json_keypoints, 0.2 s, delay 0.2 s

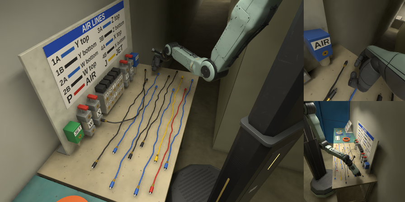R 705 40 49, 17 37 -91, 89 -46 -2, 10, tips 22 35 129, 23 77 131, 8 53 89, -13 48 79. Base. Camera -316 602 762, 66 -36 -66, -48 -88 0
{"arm": {"points": [684.4, -4.3, 158.4, 691.7, 47.4, 49.3, 718.7, 33.4, 48.7], "thumb": [22.2, 35.3, 128.7], "index": [23.3, 77.0, 130.6], "middle": [8.1, 52.6, 89.1], "ring": [-13.4, 48.2, 79.4]}, "base": [0.0, 0.0, 0.000]}

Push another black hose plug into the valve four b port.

{"arm": {"points": [698.3, 10.9, 150.4, 707.8, 61.5, 41.2, 730.5, 49.7, 40.7], "thumb": [22.2, 39.3, 128.7], "index": [24.3, 72.0, 130.6], "middle": [8.1, 52.7, 89.3], "ring": [-13.5, 48.1, 79.4]}, "base": [0.2, 0.0, 0.000]}
